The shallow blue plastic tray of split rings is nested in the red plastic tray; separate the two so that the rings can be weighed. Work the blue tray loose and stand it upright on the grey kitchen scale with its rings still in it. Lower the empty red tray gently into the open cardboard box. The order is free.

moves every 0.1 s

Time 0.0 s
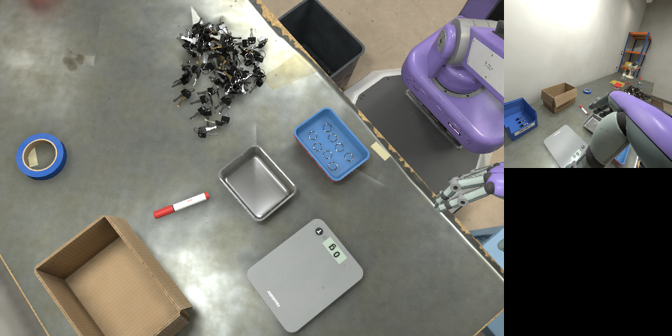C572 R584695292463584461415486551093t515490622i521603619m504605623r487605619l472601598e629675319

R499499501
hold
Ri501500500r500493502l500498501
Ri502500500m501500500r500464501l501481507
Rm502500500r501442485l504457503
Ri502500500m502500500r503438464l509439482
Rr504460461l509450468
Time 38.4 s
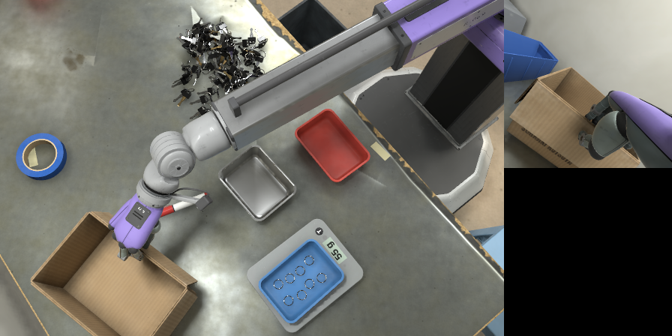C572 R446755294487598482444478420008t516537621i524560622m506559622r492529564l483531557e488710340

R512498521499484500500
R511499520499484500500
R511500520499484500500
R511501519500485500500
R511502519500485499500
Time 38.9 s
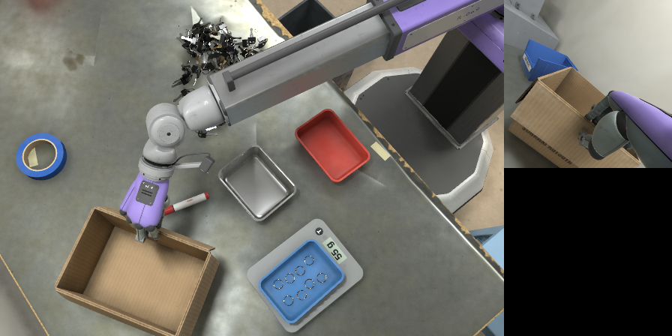C572 R452755304492597479469477408008t516537621i524560622m506559622r492529564l483531557e485710352

R509504516500487499500
R507506512499490499500
R505508508499494500500
R503508504500497500500t502518492
R501507502
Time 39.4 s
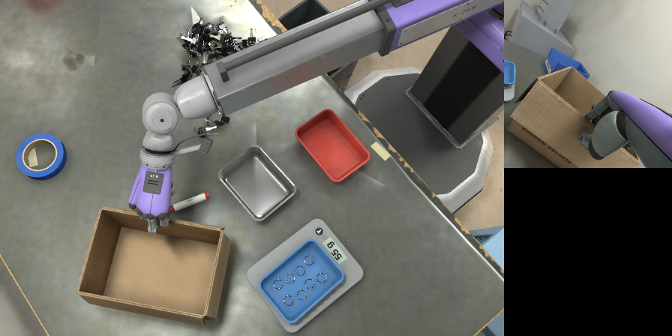C572 R456759309495597478483477404008t516537621i524560622m506559622r492529564l483531557e482713357

R500505501t502514494i499494498m500494497r500500499
Rt501505498i500498499m500498499
Rt500499500i500501500m500501500r500500499l499500500
Rr499500500l499500500
Rt500499500i500501500m500501500r499500500l501500500
Rt500499500i500501500m500501500r500500501l501500500
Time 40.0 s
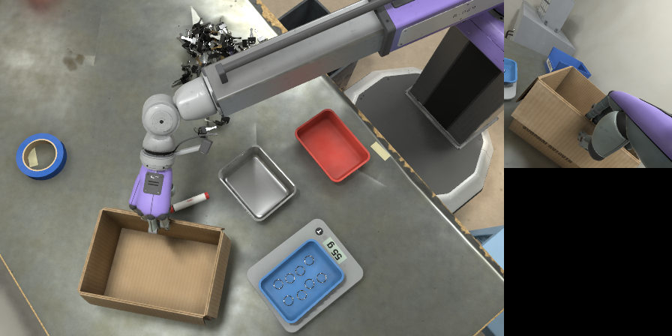C572 R455760309496597478483478404011t516536620i524562622m506561622r492529564l482531556e482714357

Rt500497500i500503500m500503500r501500500
Rt499490500i500508500m500507500r500500503l500500502
Rt499485501i500511501m500510501r500501506l500500508
Ri500510500m500510500l500499508
Rt500493501i500506500m500506500l500501507
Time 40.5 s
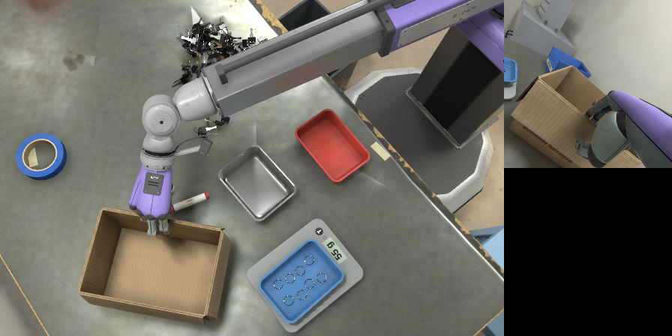C572 R455760309496597478483478404034t515523621i524572623m506571623r492530570l482530562e482715357

Ri500502500r500501503l500501503
Rr499501503l500501502
Rr499501503l500501502
Rr499501503l500501502
Rr500501503l500501502
Rl500501502
Rr500500502l500501502
Rl501500504
Rr500500501
hold
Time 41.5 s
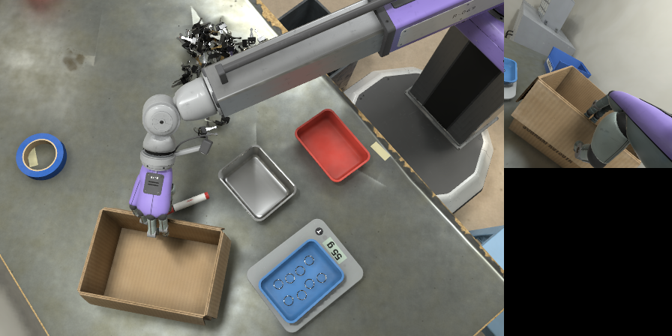C572 R455760309496597478483477404039t515521622i524574623m506574623r491532578l482532571e482714357

Rl500500501
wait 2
R501494501
R501488501
R501478503
R502471504500501500500t500501500i500499500
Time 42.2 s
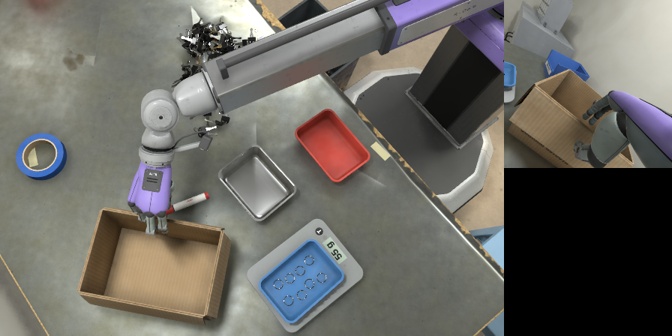C572 R456754310496597478483478404039t515521622i524574623m506574623r491532578l482532571e482711358

R505469503499505500500t500504500i500498500m500499500l501500500
R509473501499510500500t500501500i500499500
R513480496499516500500t500504499i500498500m500498500
R516489490499520501500t500499500i500501500m500500501
R518494486499523501500i500501500m500501500
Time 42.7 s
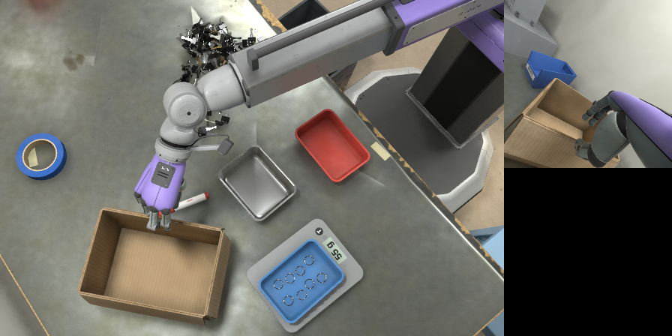C572 R461745308490597478460476411034t516524621i524573623m506572623r491532578l482532570e494701356

R519496485500525501500i500501500
R519497485500525501500
R518497485499525501500
R518497485499525501500
R519497485499525502500
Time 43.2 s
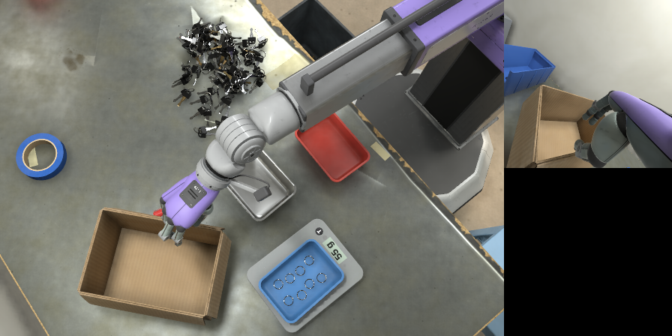C572 R470744300481597484426475438036t515522622i524573623m506573623r491532578l482532570e516701344

R522498489499525502500
R526499494500525501500
R532502504500525501500
R536505512500525502500
R540507519500526502500
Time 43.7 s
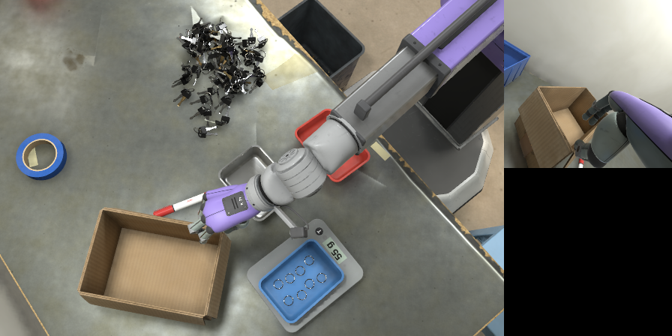C572 R485745300473596492407472475036t515522622i524573623m506573623r491532578l482532570e539702332

R541507522501526501500
R542507523501525501500
R542508523501525501500
R543509523501525501500
R542510522501525501500
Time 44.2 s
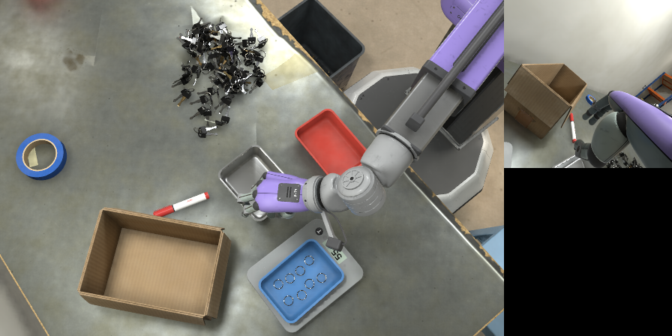C572 R506749311470595504406470517036t515522622i524573623m506573623r491532578l482532570e561706329

R540512522501523500500
R538514523501520500500
R536518523502517500500
R535520523502515499500
R534521523501513499500
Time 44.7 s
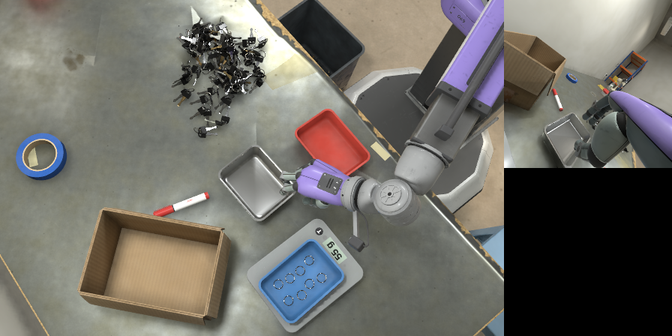C572 R525758323472595514416469544036t515522622i524573623m506573623r491532578l482532570e576713327

R534521523501513499500
R533522523501513499500
R533522523501513499500
R534522524501513499500
R534522524501513499500
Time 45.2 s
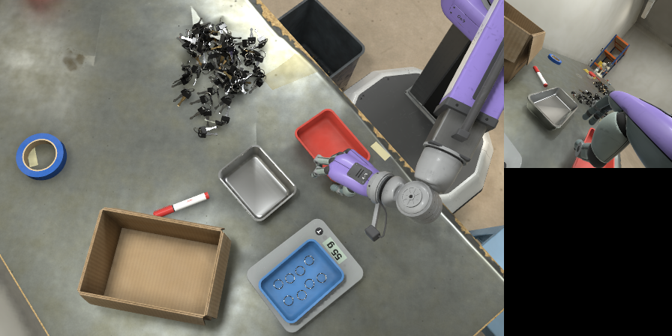C572 R542769334475595520428468561036t515522622i524573623m506573623r491532578l482532570e588722331

R533522523501513499500
R533522523501513499500
R531520521501512499500
R528518519501511499500
R520513514501508499500
